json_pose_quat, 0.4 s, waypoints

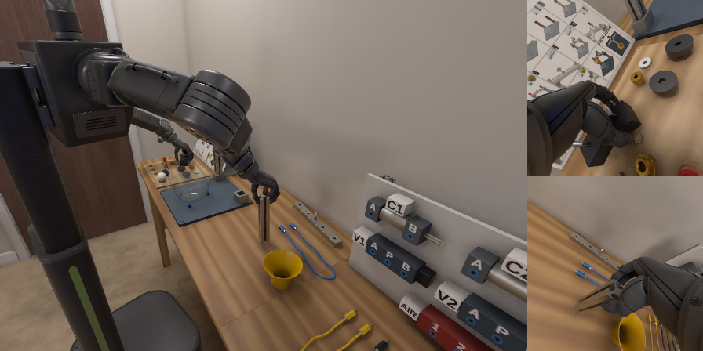R 367 -381 168, 0 0 -100, 87 -50 0, 25, tips 13 19 105, 21 56 105, 5 56 105, -8 36 47, -18 35 43. L 525 380 31, 0 0 -100, -73 68 0, 57, tips 13 -5 105, 20 -75 106, 5 -74 106, -8 -34 55, -18 -33 50. Base. Camera -139 -853 590, 65 62 -44, 69 -72 2
{"right": {"position": [0.367, -0.381, 0.168], "rotation": [0.002, 0.865, 0.502, 0.001], "gripper": 0.025, "thumb": [0.013, 0.019, 0.105], "index": [0.021, 0.056, 0.105], "middle": [0.005, 0.056, 0.105], "ring": [-0.008, 0.036, 0.047], "little": [-0.018, 0.035, 0.043]}, "left": {"position": [0.525, 0.380, 0.031], "rotation": [0.000, -0.399, 0.917, 0.001], "gripper": 0.057, "thumb": [0.013, -0.005, 0.105], "index": [0.020, -0.075, 0.106], "middle": [0.005, -0.074, 0.106], "ring": [-0.008, -0.034, 0.055], "little": [-0.018, -0.033, 0.050]}, "base": [0.000, 0.000, 0.000]}

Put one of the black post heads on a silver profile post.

{"right": {"position": [0.412, -0.292, 0.184], "rotation": [0.002, 0.838, 0.546, 0.000], "gripper": 0.010, "thumb": [0.015, 0.042, 0.098], "index": [0.019, 0.044, 0.102], "middle": [0.004, 0.046, 0.101]}, "left": {"position": [0.526, 0.380, 0.031], "gripper": 0.045, "thumb": [0.013, -0.011, 0.105], "index": [0.020, -0.070, 0.106], "middle": [0.005, -0.066, 0.106], "little": [-0.017, -0.033, 0.050]}}
